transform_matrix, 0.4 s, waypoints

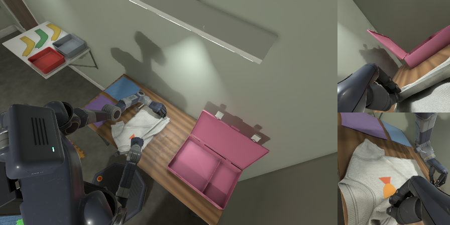R 317 76 49, 2 2 -100, 49 87 3, 0, tips 15 38 125, 22 51 126, 4 50 125, -12 47 122, -28 49 109. L 607 174 36, 29 -63 -73, -30 66 -69, 0, tips 14 -40 124, 22 -50 126, 5 -50 125, -13 -47 122, -28 -49 109. Base. Camera 252 -308 1161, 32 38 -87, 82 -56 6
right matrix: -0.874 0.486 0.016 0.317 0.486 0.873 0.022 0.076 -0.003 0.027 -1.000 0.049; gripper: 0.000; thumb: 0.015 0.038 0.125; index: 0.022 0.051 0.126; middle: 0.004 0.050 0.125; ring: -0.012 0.047 0.122; little: -0.028 0.049 0.109
left matrix: -0.909 -0.302 0.288 0.607 -0.417 0.659 -0.625 0.174 -0.001 -0.688 -0.725 0.036; gripper: 0.000; thumb: 0.014 -0.040 0.124; index: 0.022 -0.050 0.126; middle: 0.005 -0.050 0.125; ring: -0.013 -0.047 0.122; little: -0.028 -0.049 0.109
base: 0.000 0.000 0.000

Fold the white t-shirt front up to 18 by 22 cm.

right matrix: -0.904 0.428 0.009 0.314 0.428 0.903 0.027 0.081 0.004 0.028 -1.000 0.038; thumb: 0.020 0.073 0.106; index: 0.019 0.030 0.116; middle: 0.005 0.040 0.120; little: -0.028 0.050 0.109
left matrix: -0.909 -0.303 0.288 0.606 -0.418 0.658 -0.626 0.176 0.000 -0.689 -0.725 0.032; thumb: 0.019 -0.074 0.107; index: 0.019 -0.029 0.116; middle: 0.005 -0.041 0.120
base: 0.000 0.000 -0.001
